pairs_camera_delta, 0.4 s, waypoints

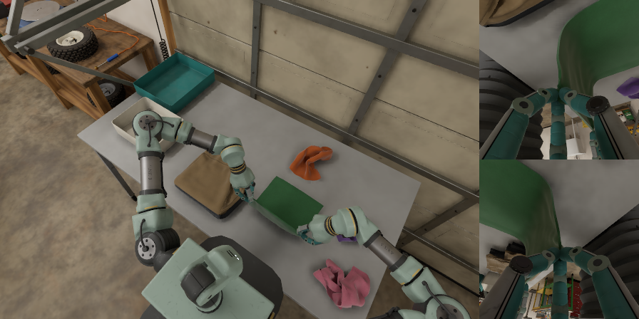R 230 264 966, -38 37 85, -59 61 -53, 1, tips 0 -7 148, 7 5 147, -8 6 149. L 38 150 1055, 28 77 58, 59 -61 53, 0, tips 0 8 149, 6 -5 149, -7 -6 149. Base. Camera 1959, 0 -56 -83

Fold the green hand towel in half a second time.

R: position x=-18 y=+20 z=-14 rotation rx=-4.0 ry=-1.3 rz=+0.9 grip=-1 thumb thumb_x=+0 thumb_y=+12 thumb_z=-6 index index_x=-12 index_y=-7 index_z=-7 middle middle_x=+17 middle_y=-11 middle_z=-11 | L: position x=-20 y=+23 z=-14 rotation rx=-3.2 ry=-2.9 rz=+1.9 grip=+2 thumb thumb_x=+0 thumb_y=-14 thumb_z=-7 index index_x=-16 index_y=+11 index_z=-10 middle middle_x=+17 middle_y=+12 middle_z=-10 | base forward=+0 left=+0 turn_left=+0.0
